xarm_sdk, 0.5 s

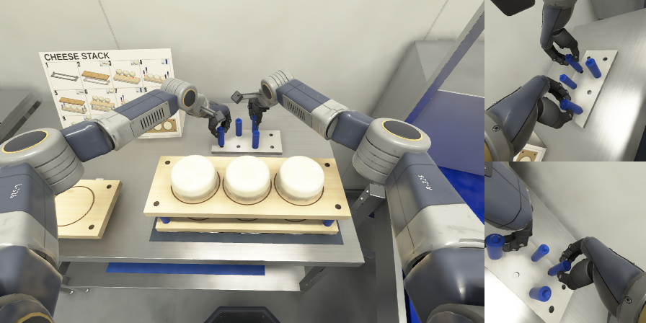R 731 -48 88, 0 0 -100, 97 24 0, 17, tips 15 32 124, 24 64 125, 6 63 124, -10 41 59, -21 39 53. L 673 74 87, 0 0 -100, -81 59 0, 17, tips 15 -31 123, 23 -63 125, 6 -62 125, -10 -40 59, -21 -40 54. Base. Head 0 52. Camera 112 0 638, 62 0 -79, 0 -100 0
right.set_servo_cartesian([731.3, -48.3, 87.6, -179.9, 0.0, 104.1])
right.set_gripper_position(149)
right.move_thumb(15.0, 31.6, 123.5)
right.move_index(23.7, 63.7, 124.8)
right.move_middle(5.6, 63.2, 124.4)
right.move_ring(-9.7, 40.5, 58.5)
right.move_little(-21.2, 39.4, 53.0)
left.set_servo_cartesian([673.1, 73.6, 87.2, -180.0, 0.1, -126.1])
left.set_gripper_position(149)
left.move_thumb(15.1, -31.0, 123.4)
left.move_index(23.4, -63.3, 124.8)
left.move_middle(6.0, -62.3, 124.6)
left.move_ring(-9.8, -39.8, 58.8)
left.move_little(-21.4, -40.1, 53.5)
base.move(0.0, 0.0, 0.0)
head.move(-0.1, 51.5)

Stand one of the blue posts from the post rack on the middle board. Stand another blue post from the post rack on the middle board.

right.set_servo_cartesian([731.7, -48.4, 114.4, -179.9, 0.0, 104.1])
right.set_gripper_position(18)
right.move_thumb(16.1, 43.0, 120.4)
right.move_index(22.9, 58.0, 123.5)
right.move_middle(5.9, 58.5, 122.7)
right.move_ring(-10.6, 42.1, 56.3)
right.move_little(-21.1, 40.4, 51.3)
left.set_servo_cartesian([673.3, 73.2, 113.9, -179.9, 0.1, -126.1])
left.set_gripper_position(18)
left.move_thumb(15.9, -42.0, 119.9)
left.move_index(22.6, -57.5, 123.2)
left.move_middle(5.9, -56.8, 122.5)
left.move_ring(-9.8, -41.2, 56.6)
left.move_little(-21.6, -41.8, 50.5)
base.move(-0.1, 0.1, 0.0)
head.move(0.1, 51.6)
